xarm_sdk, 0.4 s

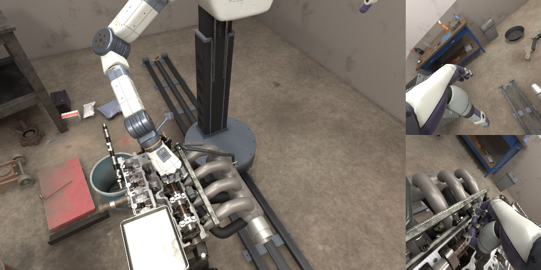R 435 -443 735, 0 0 -100, 92 39 0, 0, tips 19 35 106, 22 57 106, 7 44 71, -10 40 63, -21 39 57. L 624 -13 1259, 0 0 -100, -100 0 0, 96, tips 15 12 123, 21 -106 124, 4 -106 125, -13 -107 122, -28 -104 102. Base. Camera 921 -562 1474, -61 29 -74, 44 90 -1
right.set_servo_cartesian([434.6, -443.0, 735.2, -179.9, -0.2, 112.7])
right.set_gripper_position(0)
right.move_thumb(19.4, 35.4, 105.5)
right.move_index(22.3, 56.7, 106.3)
right.move_middle(6.5, 43.8, 70.5)
right.move_ring(-10.1, 40.4, 62.6)
right.move_little(-21.4, 39.5, 56.5)
left.set_servo_cartesian([624.4, -12.6, 1258.7, -180.0, 0.0, -90.0])
left.set_gripper_position(850)
left.move_thumb(15.0, 12.0, 123.1)
left.move_index(21.1, -105.6, 124.2)
left.move_middle(4.0, -106.2, 125.3)
left.move_ring(-12.6, -106.9, 121.5)
left.move_little(-28.2, -104.4, 102.2)
base.move(0.0, 0.0, 0.0)

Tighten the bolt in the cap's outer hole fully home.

right.set_servo_cartesian([434.9, -442.5, 734.4, -180.0, -0.2, 87.2])
right.move_thumb(19.8, 51.1, 96.9)
right.move_index(21.3, 43.8, 99.0)
right.move_middle(6.5, 43.8, 65.9)
right.move_ring(-10.1, 40.9, 58.4)
right.move_little(-20.9, 40.0, 53.4)
left.set_servo_cartesian([624.9, -12.9, 1258.3, -180.0, 0.0, -90.0])
base.move(0.0, 0.1, 0.0)
